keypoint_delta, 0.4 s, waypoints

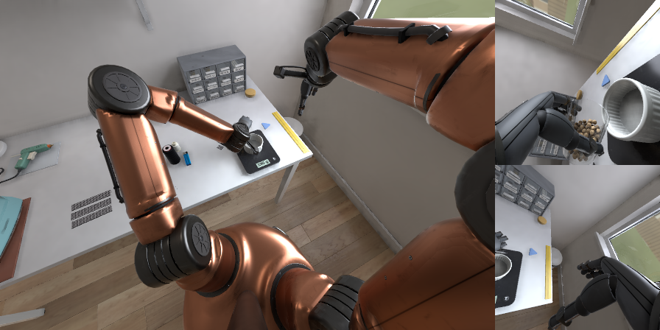R 166 322 423, 0 100 0, 34 0 94, 81, tips 13 -10 103, 18 89 104, 3 90 105, -11 90 102. L -17 547 518, -20 89 41, -41 31 -86, 60, tips 14 2 105, 17 -71 106, 4 -71 105, -10 -69 102. Camera 652, 0 85 53, 100 0 0

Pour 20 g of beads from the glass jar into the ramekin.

R500501499 L505501498498493517487502491t499473500i499512499m500516495r501502499
